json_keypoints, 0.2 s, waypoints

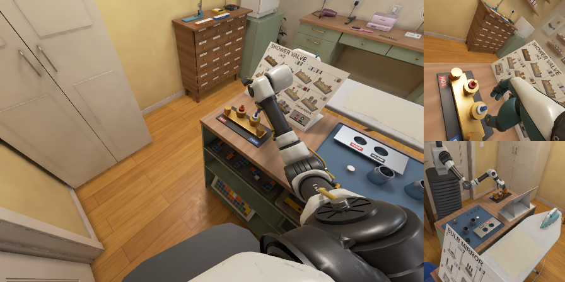R 531 -486 146, 0 0 -100, 86 -52 0, 41, tips 15 19 124, 23 74 125, 6 74 125, -10 40 66, -22 39 59. Base. Head -25 50. Camera 66 -38 643, 57 -27 -77, -42 -91 0
{"arm": {"points": [530.3, -486.4, 266.4, 504.8, -470.6, 146.3, 556.6, -501.8, 146.4], "thumb": [14.9, 18.9, 124.5], "index": [23.4, 74.4, 125.4], "middle": [6.1, 74.3, 125.2], "ring": [-9.7, 39.9, 65.8], "little": [-21.6, 39.2, 59.2]}, "base": [0.0, 0.0, 0.000], "head": [-0.437, 0.873]}

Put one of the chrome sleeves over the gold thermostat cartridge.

{"arm": {"points": [530.4, -486.3, 266.4, 504.9, -470.3, 146.4, 556.8, -501.7, 146.5], "thumb": [15.0, 18.5, 124.5], "index": [23.3, 74.3, 125.4], "middle": [6.1, 74.2, 125.2], "ring": [-9.8, 40.1, 65.0], "little": [-21.4, 39.2, 59.3]}, "base": [-0.1, -2.2, -0.024], "head": [-0.435, 0.873]}
